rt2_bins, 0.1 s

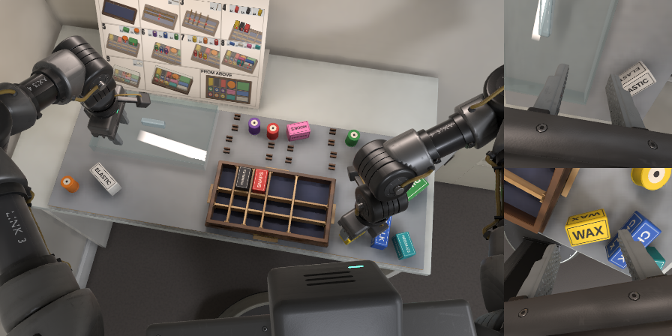R 333 -186 93, 0 0 -100, 48 -88 0, 66. L 593 338 132, 0 0 -100, -97 24 0, 44. Base. Camera 103 57 1113, 35 -2 -93, -8 -100 -1

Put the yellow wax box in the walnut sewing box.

0 128 127 126 128 128 128 101 128 128 128 128 128 128 153 128 128 128
